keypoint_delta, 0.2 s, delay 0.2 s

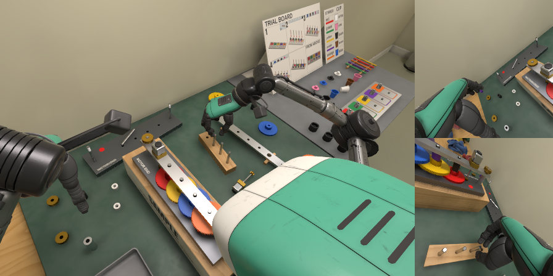R 67 527 488, 0 100 0, -100 0 -1, 13, tips 14 28 124, 21 55 125, 4 56 125, -10 40 66, -22 40 59. L -211 373 210, 0 100 0, 63 0 -78, 96, tips 15 12 123, 21 -106 124, 4 -106 125, -13 -107 122, -28 -104 102. Base. Camera 621, 6 75 66, 100 -8 0

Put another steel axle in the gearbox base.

R499518498496500500505500500t500500500i500500500m500500500r500500500l500500500 B500500500
